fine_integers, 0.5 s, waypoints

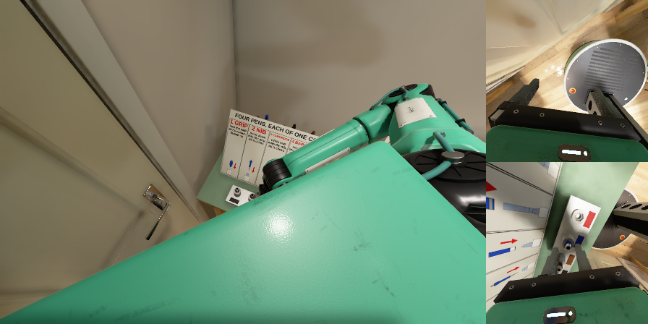R 299 -231 895, 0 0 -100, -95 31 0, 32. L 130 289 646, 0 0 -100, 0 -100 0, 110. Base. Head -26 60. Camera 112 -29 1623, 45 -22 -87, -43 -90 0
29895,-23134,89466,-18425,25444,12,3235,13010,28930,64626,31415,-8,36,11000,0,0,0,-4499,10500

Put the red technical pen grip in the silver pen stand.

37352,-31311,106675,-18166,25591,35,3235,13001,28923,64624,31411,-7,26,11000,-17,5,1,-4497,10500
